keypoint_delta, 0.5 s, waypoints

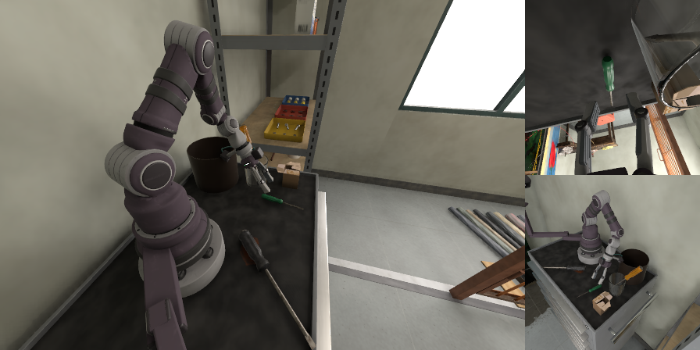R 13 329 388, 51 85 -12, 24 0 97, 36. Camera 1360, 0 61 79, 100 0 0

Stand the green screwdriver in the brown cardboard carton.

R506525499500500500500500500
